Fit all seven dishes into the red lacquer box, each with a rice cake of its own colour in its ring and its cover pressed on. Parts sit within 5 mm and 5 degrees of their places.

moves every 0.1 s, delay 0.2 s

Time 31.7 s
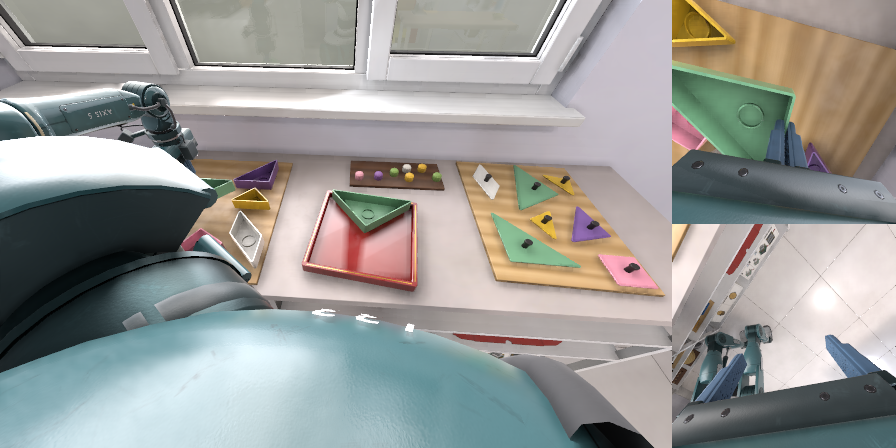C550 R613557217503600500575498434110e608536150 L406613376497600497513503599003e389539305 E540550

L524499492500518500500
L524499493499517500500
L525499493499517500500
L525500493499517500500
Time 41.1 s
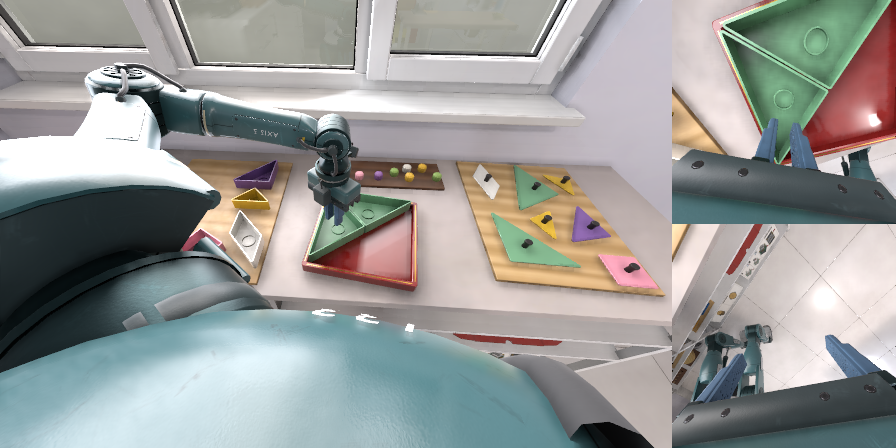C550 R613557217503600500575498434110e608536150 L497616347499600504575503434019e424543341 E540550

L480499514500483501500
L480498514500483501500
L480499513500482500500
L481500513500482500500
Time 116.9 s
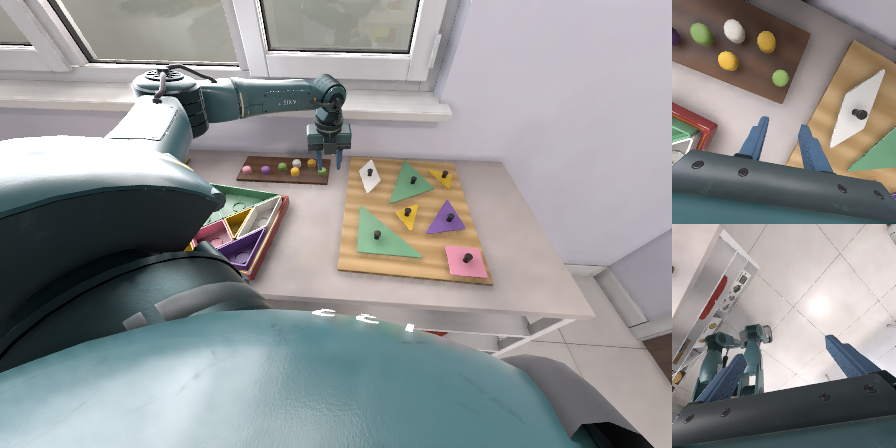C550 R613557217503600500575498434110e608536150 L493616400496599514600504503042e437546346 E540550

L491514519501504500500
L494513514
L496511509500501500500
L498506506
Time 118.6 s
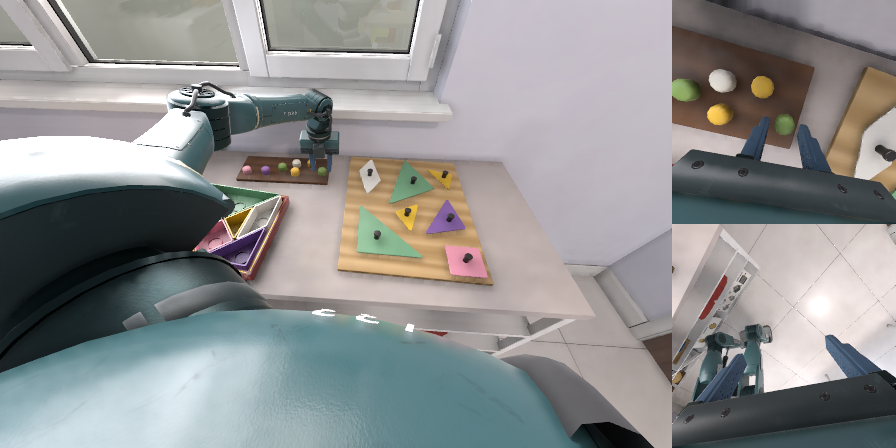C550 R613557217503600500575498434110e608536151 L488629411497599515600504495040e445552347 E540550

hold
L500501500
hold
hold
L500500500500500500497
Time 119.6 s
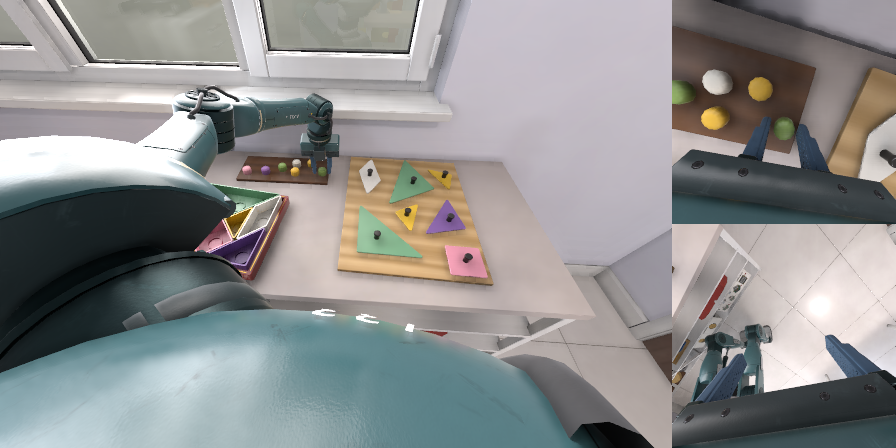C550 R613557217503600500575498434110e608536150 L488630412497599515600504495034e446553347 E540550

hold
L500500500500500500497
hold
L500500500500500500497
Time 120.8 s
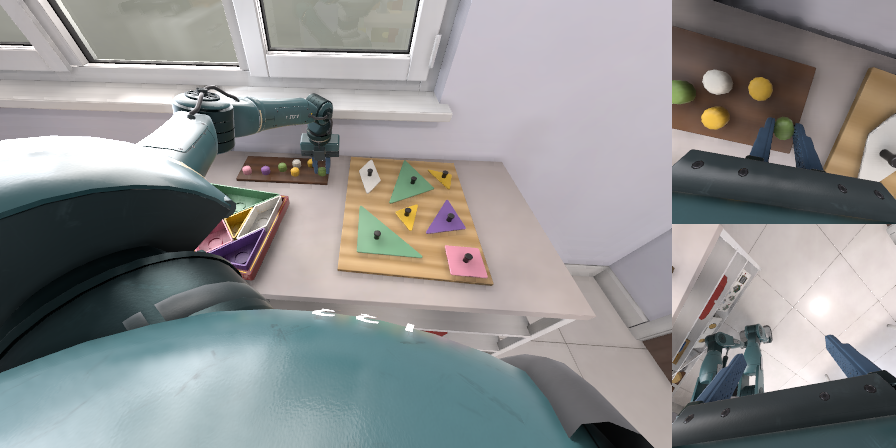C550 R613557217503600500575498434110e608536150 L488630411497599515600504495027e445552347 E540550

L499483497
L498480496
L494481493
L489484490
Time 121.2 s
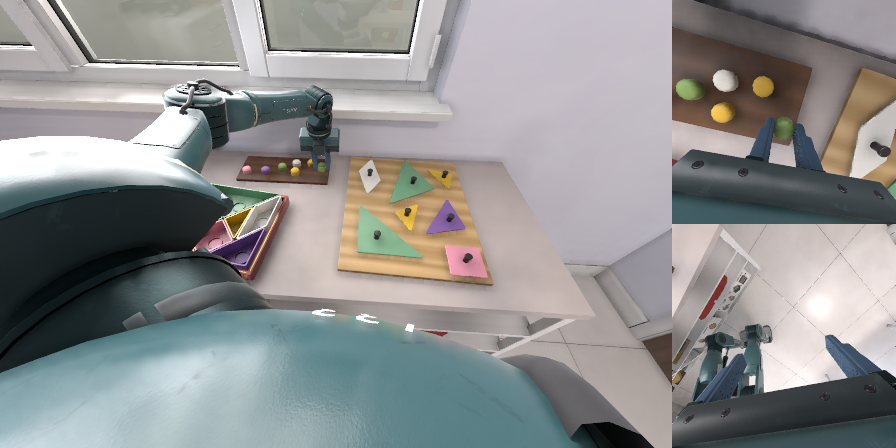C550 R613557217503600500575498434110e608536150 L488623410497599515600504495027e442549346 E540550

L482487487
L476491484
L470496480
L467499478
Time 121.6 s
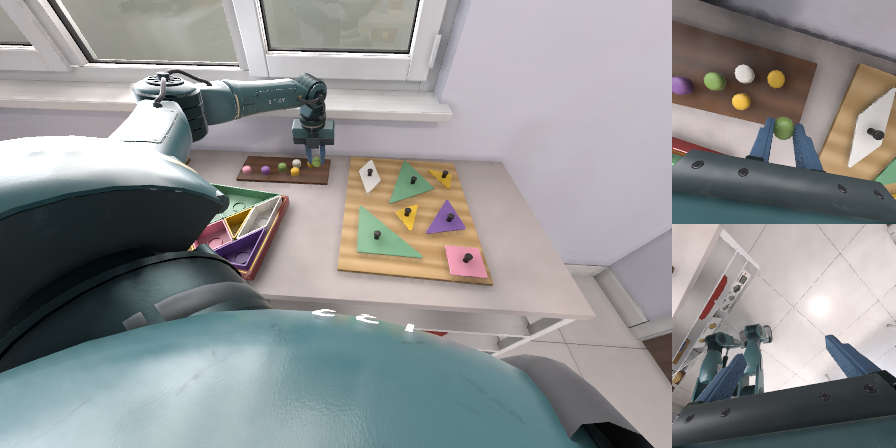C550 R613557217503600500575498434110e608536150 L482617406497599516600504495027e431546343 E540550

L465501477
L466501477
L467501478
L467501478
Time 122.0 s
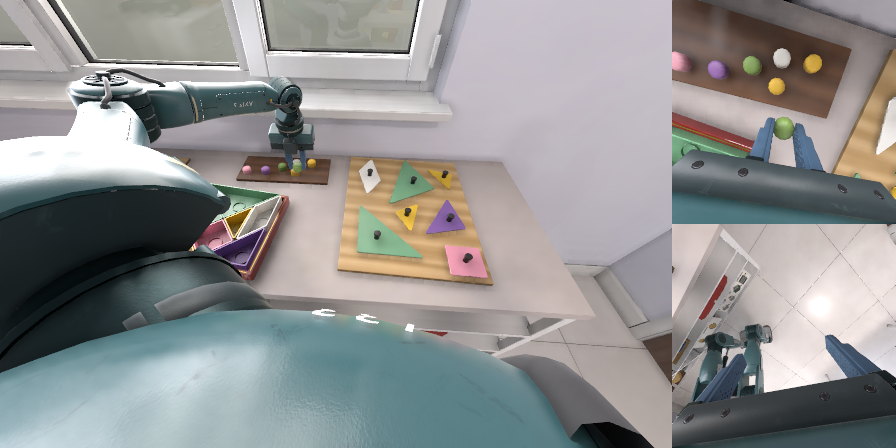C550 R613557217503600500575498434110e608536150 L467616396497599516600504495027e415544335 E540550

L467501479
L467500480500500500500
L467500480
L467500480
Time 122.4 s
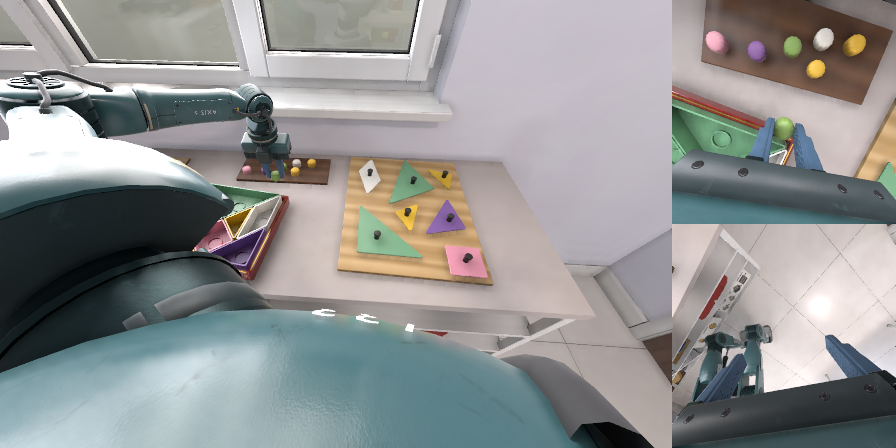C550 R613557217503600500575498434110e608536150 L454616387497599516600504495027e405541327 E540550

L467500480
L468500481e481495474
L473502483
L479504487
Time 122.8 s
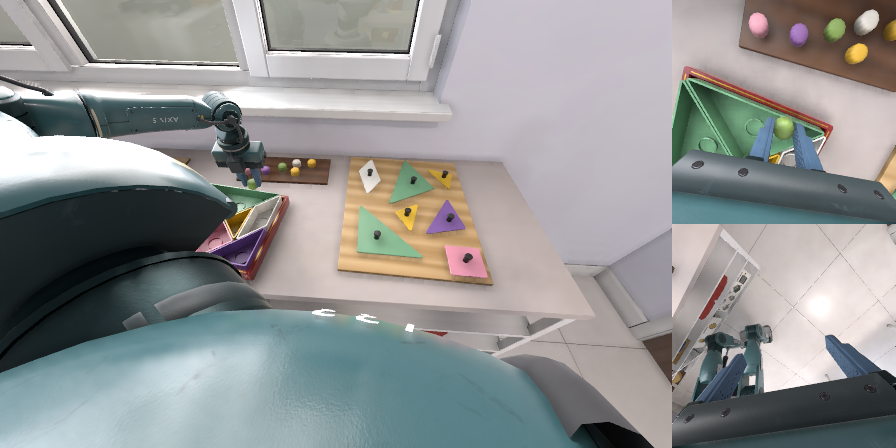C550 R613557217503600500575498434110e608535150 L438616377497599516600504495027e393537312 E540550

L486506491
L492508495
L497511498
L500512500
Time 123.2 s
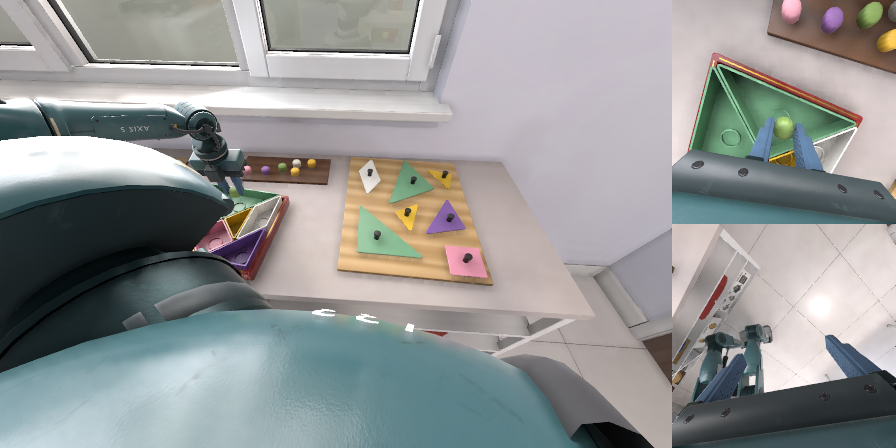C550 R613557217503600500575498434110e608535150 L430618372497599516600504495027e390536307 E540550

L501510501
L500509501
L500508500
L500506499
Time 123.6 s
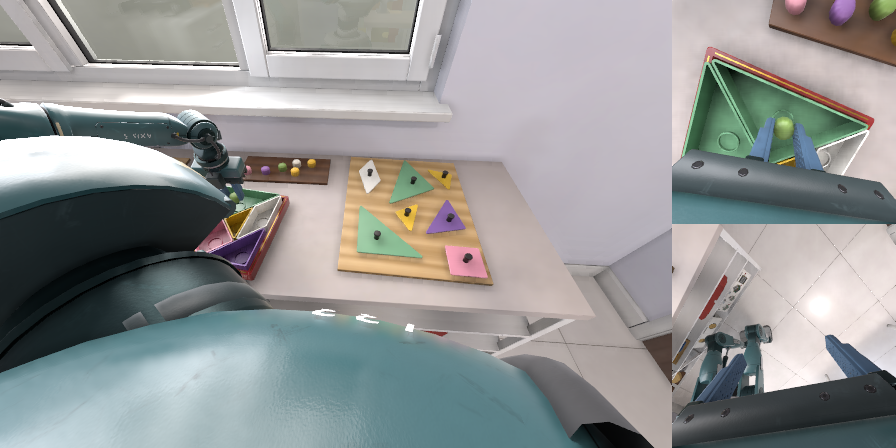C550 R613557217503600500575498434110e608535150 L429623372497599516600504495027e391536309 E540550

L500504499
L500502500
L501501500
L501501500
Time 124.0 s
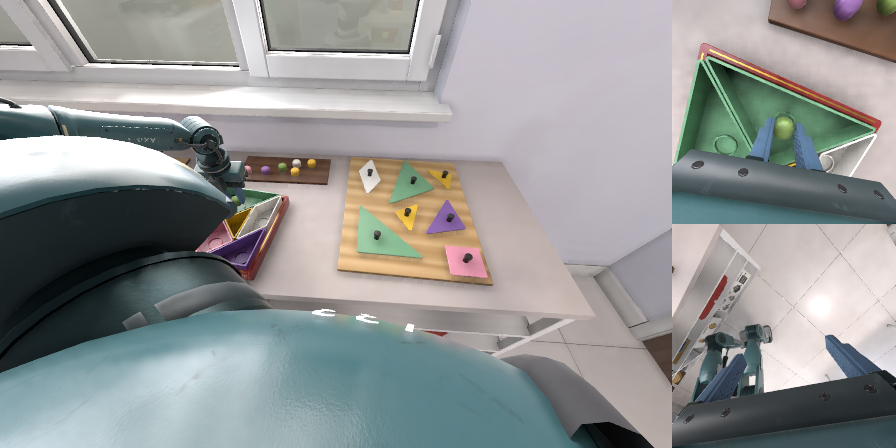C550 R613557217503600500575498434110e608535150 L429625372497599516600504495027e392536310 E540550

hold
hold
hold
L500501500
L500503500
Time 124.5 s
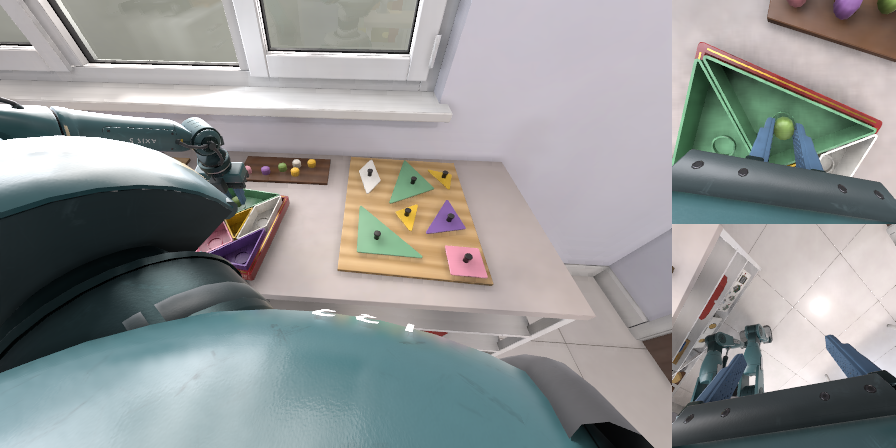C550 R613557217503600500575498434110e608535150 L430626372497599516600504495027e392536310 E540550

L500504500
L500504500
L500505500
L500505500
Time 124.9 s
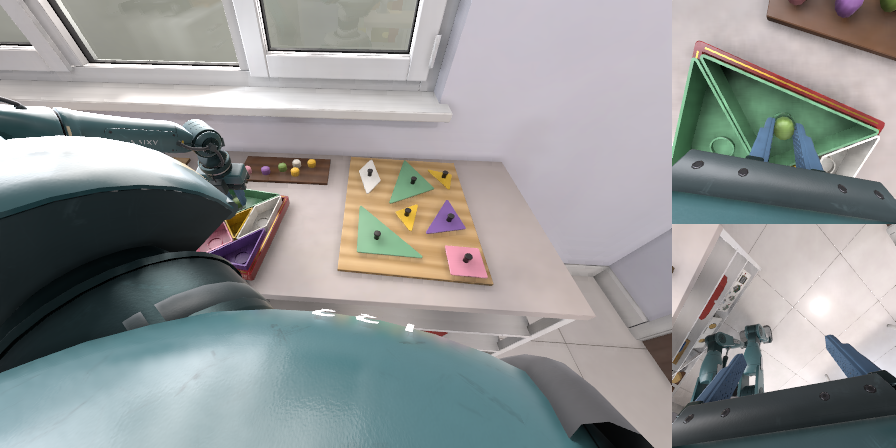C550 R613557217503600500575498434110e608535150 L430627372497599516600504495027e392536311 E540550

L500505499
hold
L500501500
hold
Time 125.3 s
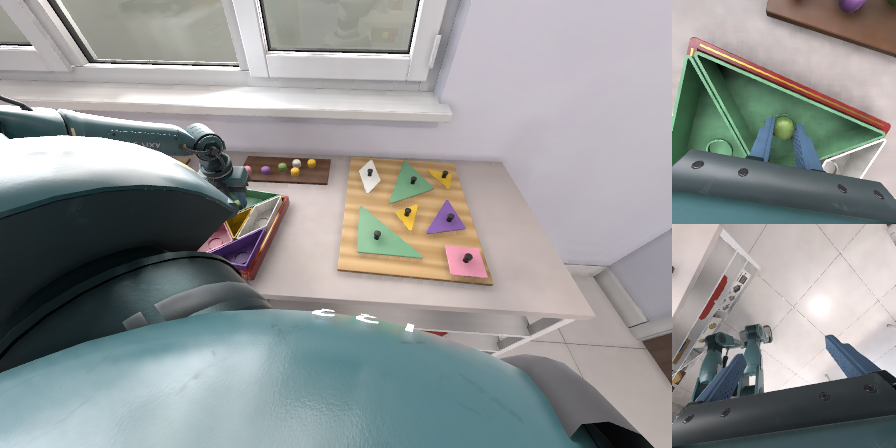C550 R613557217503600500575498434110e608535150 L430629372497599516600504495027e393536311 E540550

L500502500
hold
hold
L500502500500500500509
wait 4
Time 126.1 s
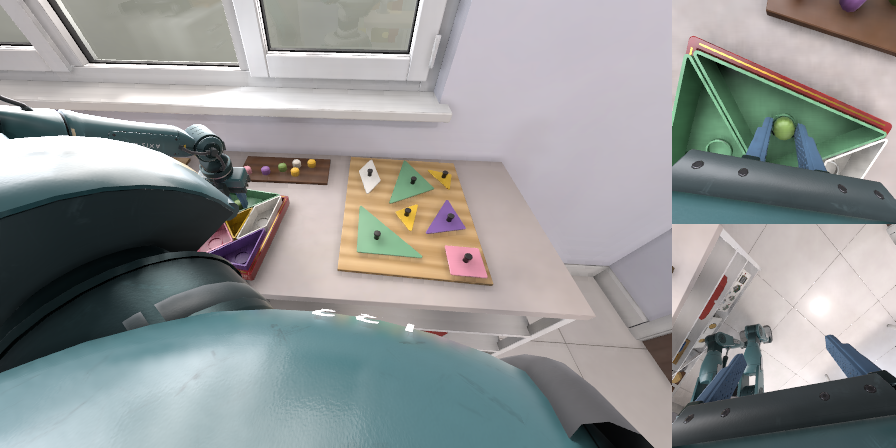C550 R613557217503600500575498434110e608535150 L430630372497599516600504495036e393536311 E540550

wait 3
L500497501
L500495501
L500491501
L499487501
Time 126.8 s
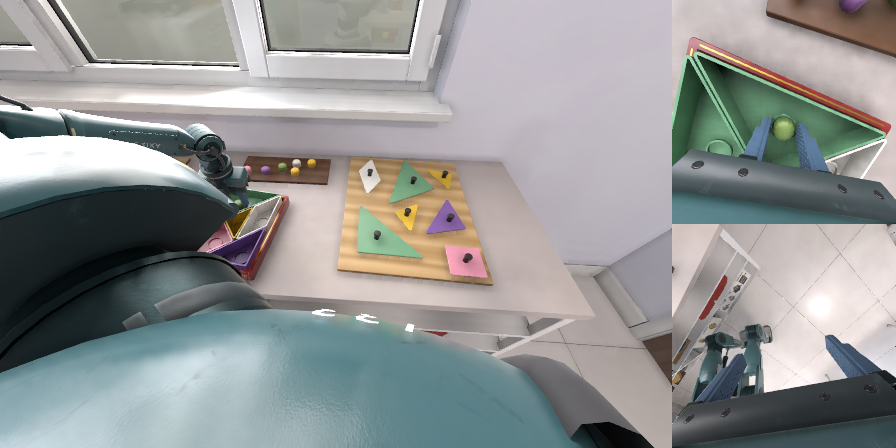C550 R613557217503600500575498434110e608535150 L430629372497599516600504495036e392536311 E540550

L498483503500499500500
L499481506500497500504
L499483514500494500500
L498487523500491500500
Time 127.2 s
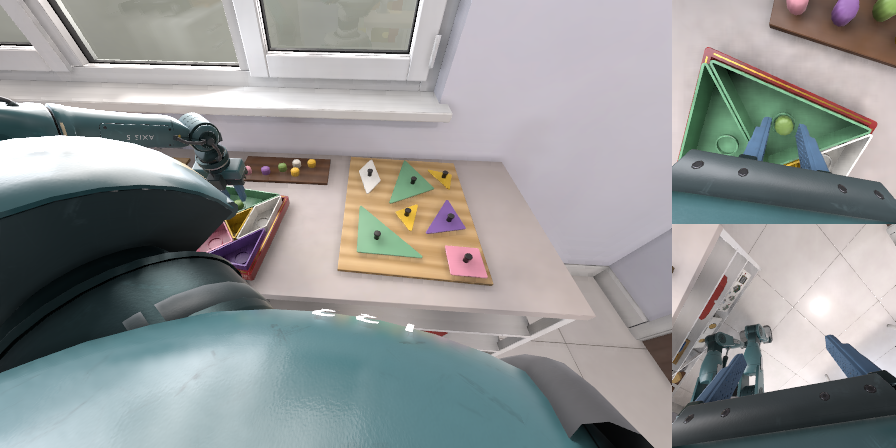C550 R613557217503600500575498434110e608535150 L429622374497599516600504497040e391536309 E540550

L498491533501488500500
L498494540502486500500
L498497543502484501500
L498500542501484501505
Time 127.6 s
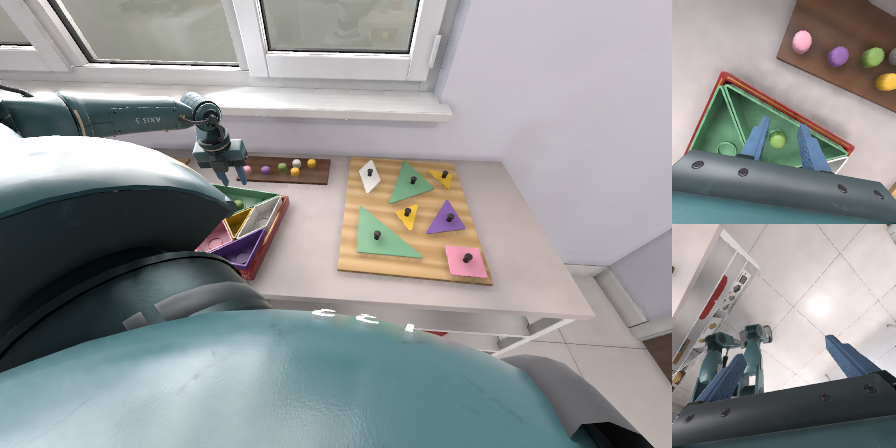C550 R613557217503600500575498434110e608535150 L428617387494598516599503514040e396538317 E540550

L499502538501486500500
L499503534502488500500
L498506528501492501497
L497509521501496501500
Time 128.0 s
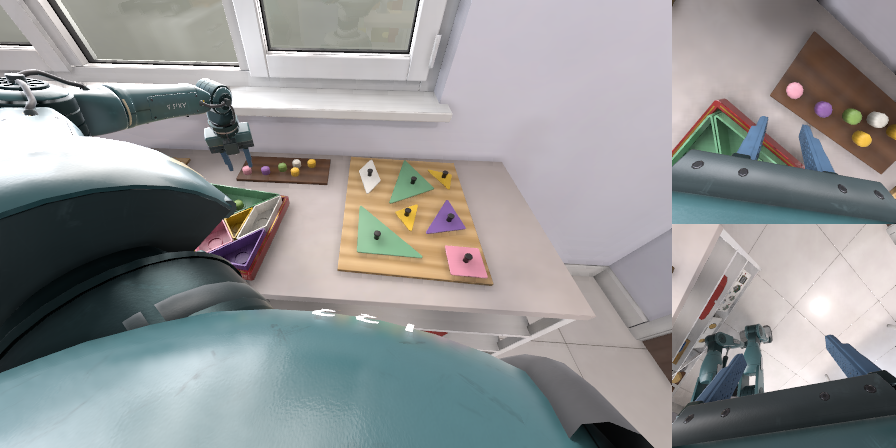C550 R613557217503600500575498434110e608535150 L428617402491598516594503534045e404541326 E540550

L497510515501498501500
L498510511
L499507507
L499505504e505498503
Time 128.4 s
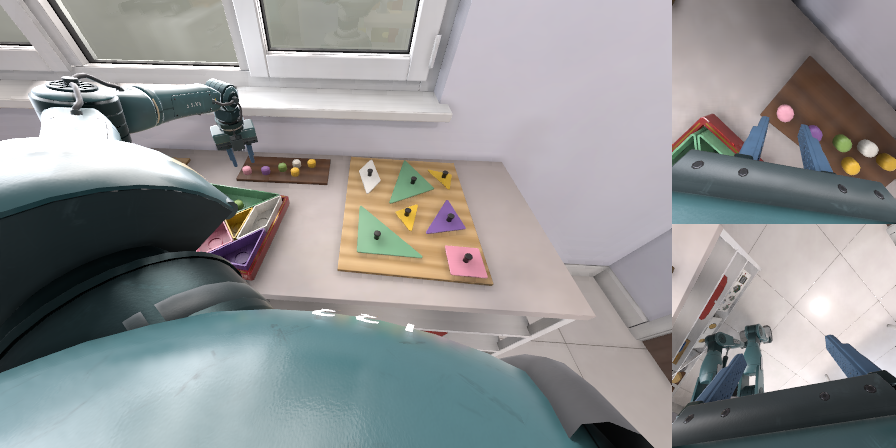C550 R613557217503600500575498434110e608535150 L427622411489598516592504540042e413545334 E540550

Re500500500
L500501501
hold
hold
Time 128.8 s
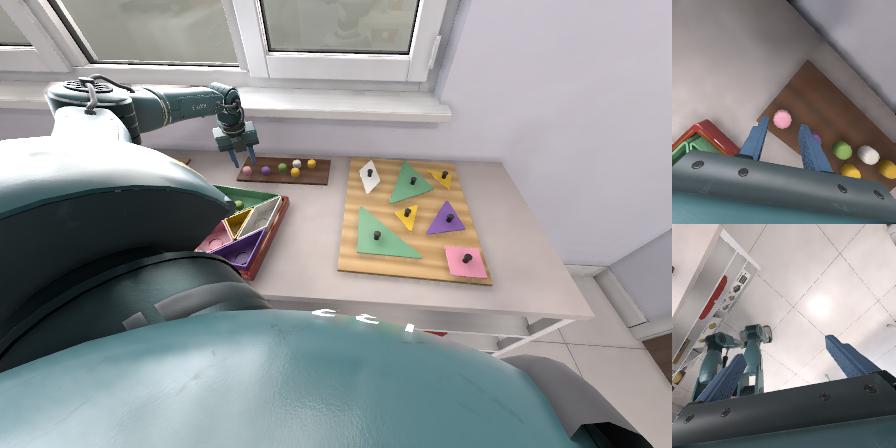C550 R613557217503600500575498434110e608535150 L427623412489598516592504540042e415545335 E540550

hold
L500502500
L499505500500500500503
L499508500
L500510501
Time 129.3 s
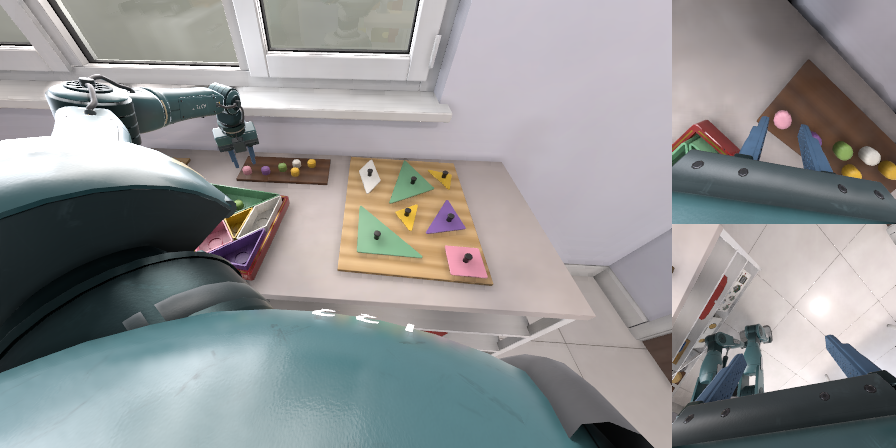C550 R613557217503600500575498434110e608535150 L427624412489598516592504540042e415545335 E540550

L500511502500500500497
L499511501
L498508500
L499505500
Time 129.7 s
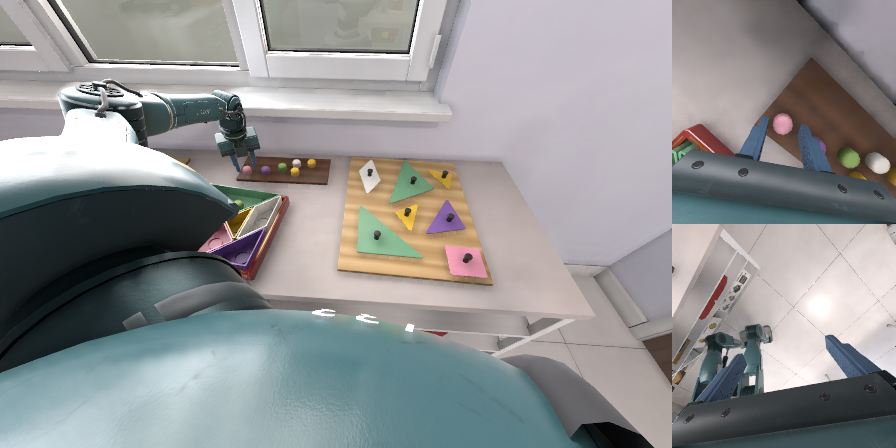C550 R613557217503600500575498434110e608535150 L426629413489598516592504540042e417547336 E540550

hold
hold
L500500500500500500503
L500500500500500500503
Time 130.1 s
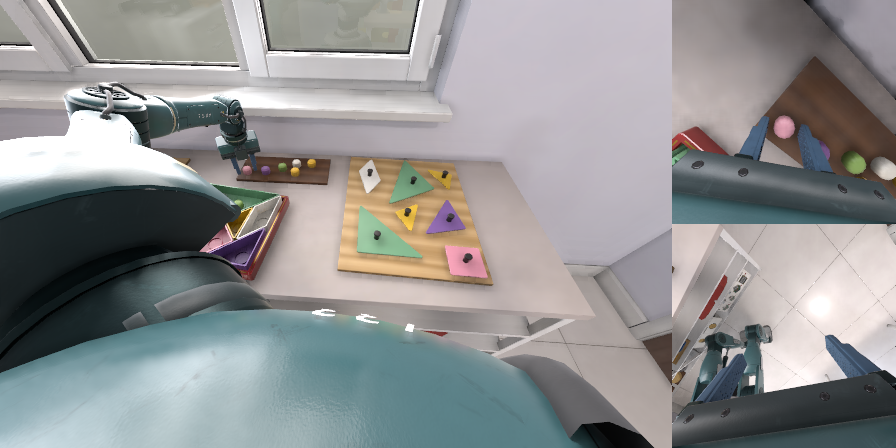C550 R613557217503600500575498434110e608535150 L426630413489598516592504540042e417548336 E540550

L500500500500500500497
hold
hold
hold
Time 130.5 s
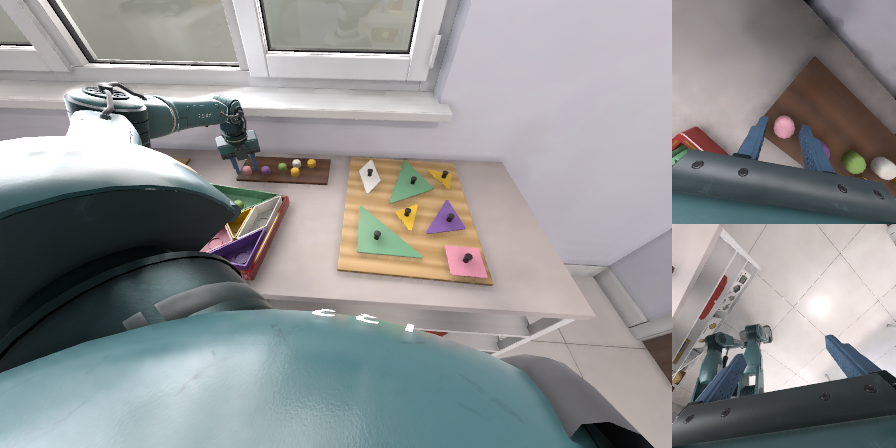C550 R613557217503600500575498434110e608535150 L426630413489598516592504540041e417548336 E540550

L500500500500500500497
hold
L500500500500500500497
hold
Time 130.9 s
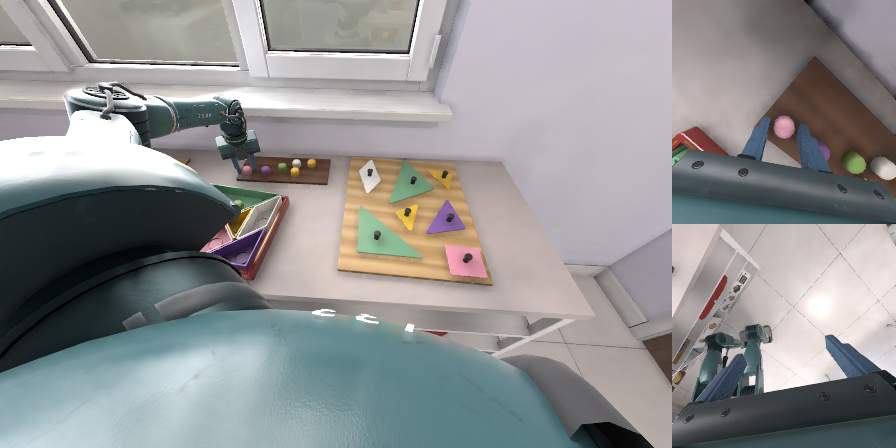C550 R613557217503600500575498434110e608535150 L426630413489598516592504540038e417548336 E540550

L500500500500500500497
hold
L500500500500500500497
hold
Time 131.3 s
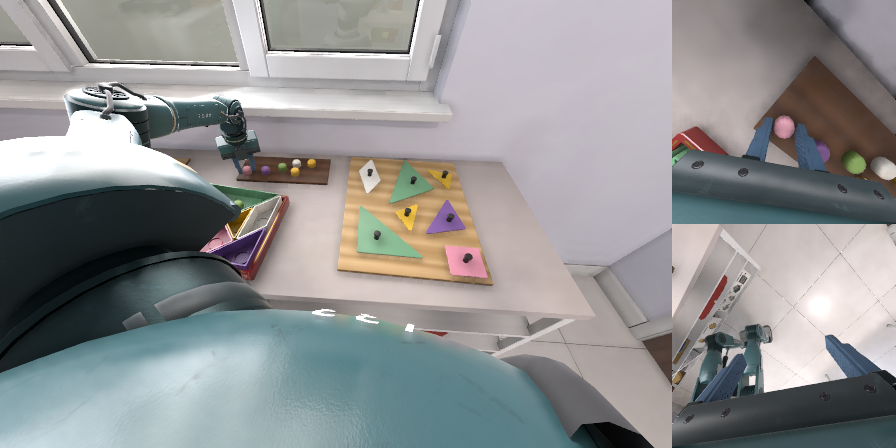C550 R613557217503600500575498434110e608535150 L426630413489598516592504540032e417548336 E540550

L500500500500500500497
hold
L500500500500500500497
hold
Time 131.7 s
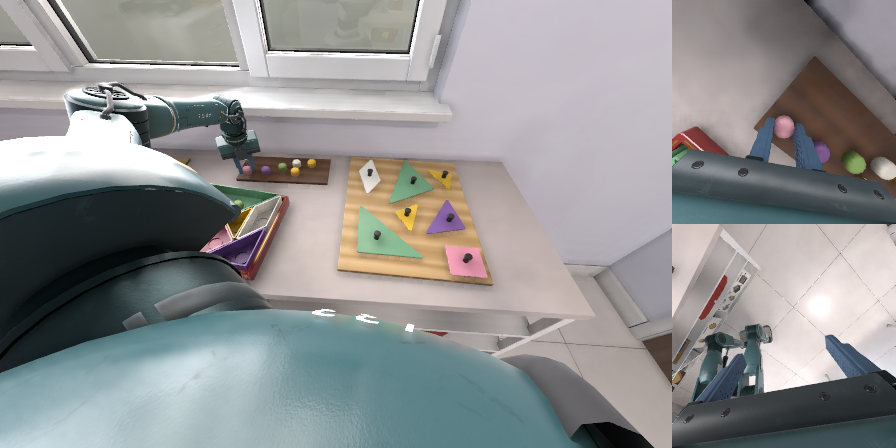C550 R613557217503600500575498434110e608535150 L426630413489598516592504540026e417548336 E540550

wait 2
L500497500
L501494499
L501490498
L501487498
L501482497
L501479495
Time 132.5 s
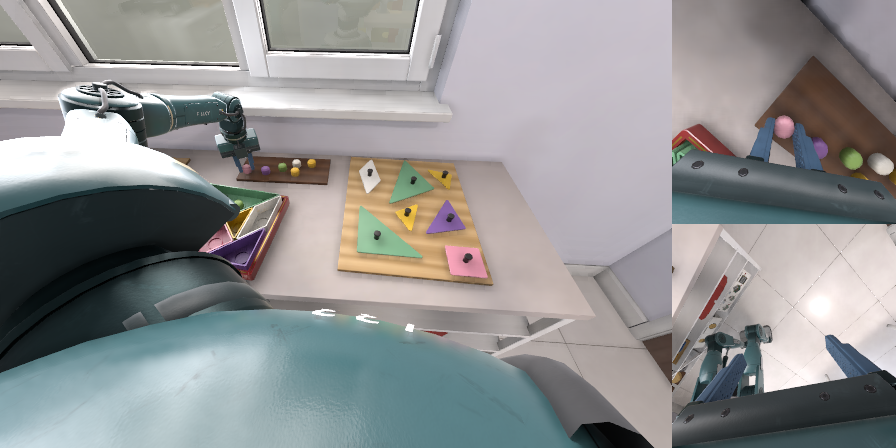C550 R613557217503600500575498434110e608535150 L427627412489598516592504540026e415546335 E540550

L500480491
L499484486
L499488478
L500492470
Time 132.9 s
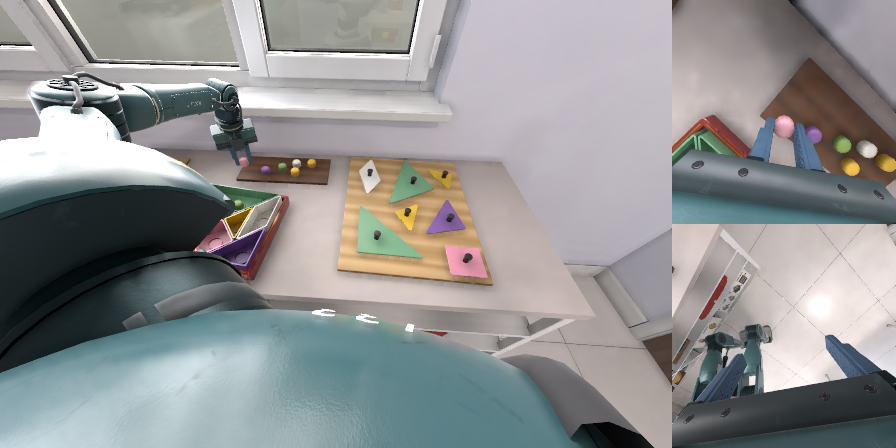C550 R613557217503600500575498434110e608535150 L427618409489598516592504540026e409543331 E540550

L500496464
L499499461
L498500458
L497500458e478495471
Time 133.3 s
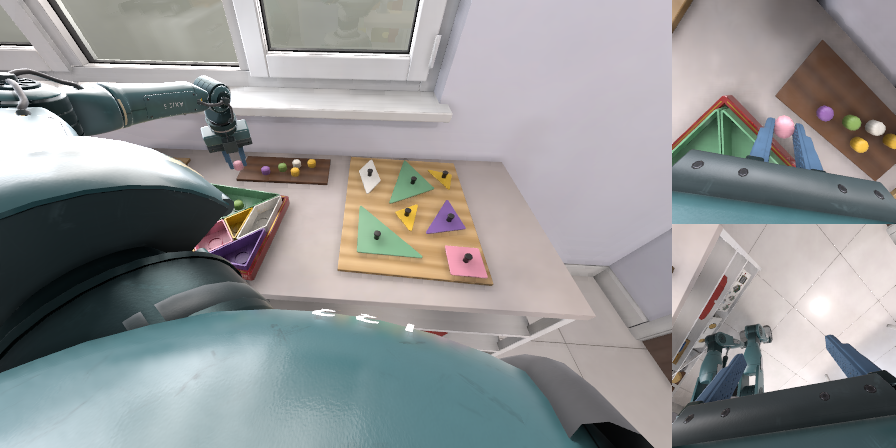C550 R613557217503600500575498434110e608535150 L427615395489598517592504540026e399539320 E540550

L497502459
L498503461
L497502461
L497500460
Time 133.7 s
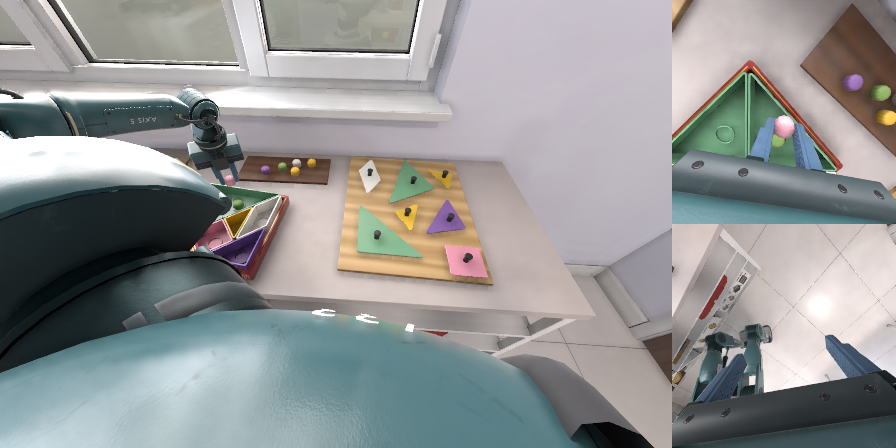C550 R613557217503600500575498434110e609536151 L426615377489598517592504540026e390536307 E540550

L496499458e487493467
Re499497499 L496499457e488494465
L496499459
L497501462
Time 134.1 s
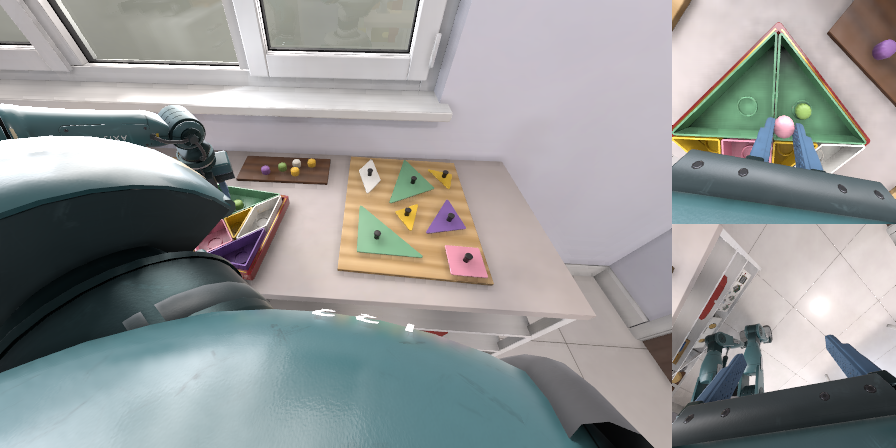C550 R613557217503600500575498434110e609536151 L424615359489598517592504540026e385532293 E540550

L498503467
L499504474
L499506481
L499508489e499502493
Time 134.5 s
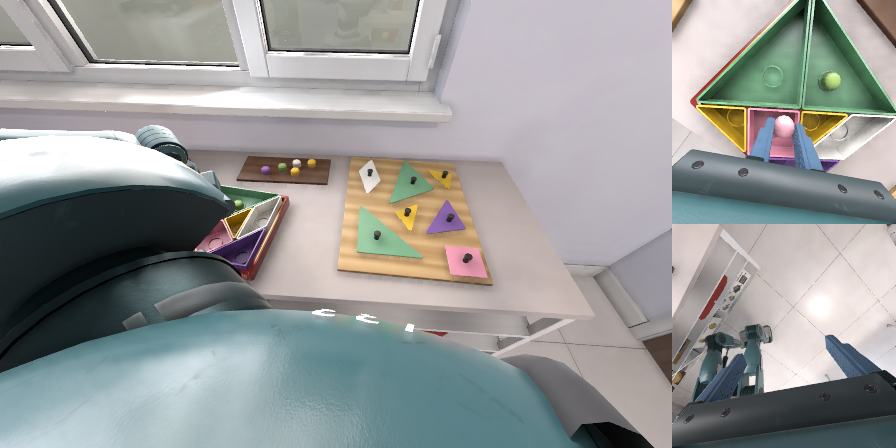C550 R613557217503600500575498434110e608535150 L423616345489598517592504540026e383530284 E540550

Re500500500 L500510496
L500511499
L500511500
L500511501
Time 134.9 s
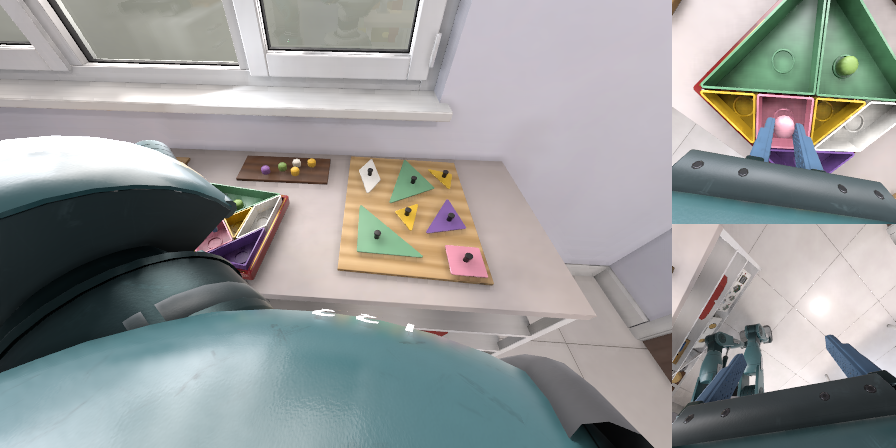C550 R613557217503600500575498434110e608536151 L423619339489598516592504540026e383529281 E540550

L500509501
L500507502
L500505501
L500503500
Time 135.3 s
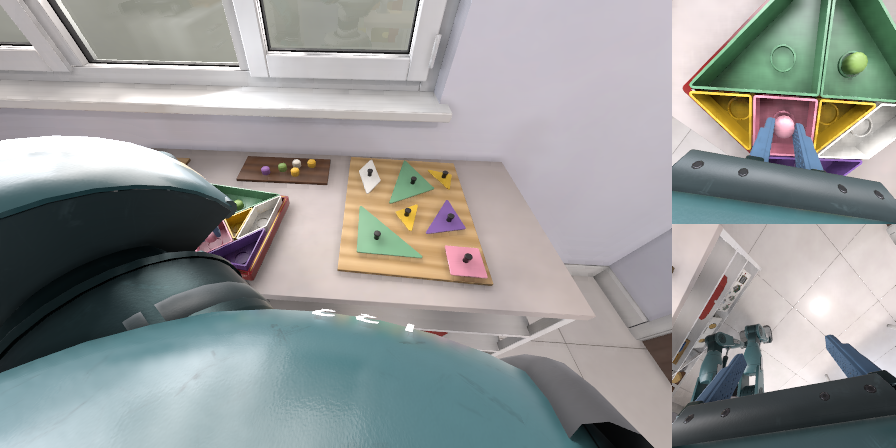C550 R613557217503600500575498434110e608535150 L423624340489598516592504540026e383530285 E540550

hold
L500501500
hold
hold
